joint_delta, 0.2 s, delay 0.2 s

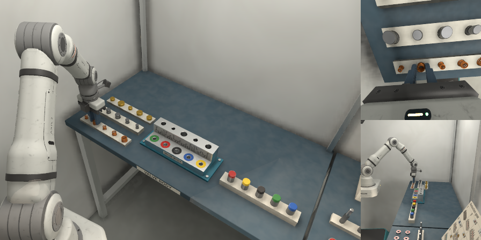R joints -27 42 99 0 39 36, 559 251 30, 0 0 -100, -15 -99 0, 22. Torso joints 523. Base. Camera -104 -415 850, 68 28 -67, 42 -90 5

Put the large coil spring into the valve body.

R500495501500504500478 B500500500
